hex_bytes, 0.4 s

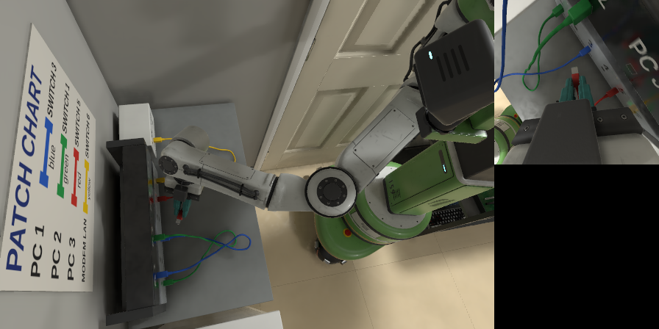R -89 816 214, -12 86 -49, -97 0 23, 13. Base. Camera 919, 11 91 41, 99 -12 0

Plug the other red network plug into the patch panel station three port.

8AF84A67D559801C99FFF800800800
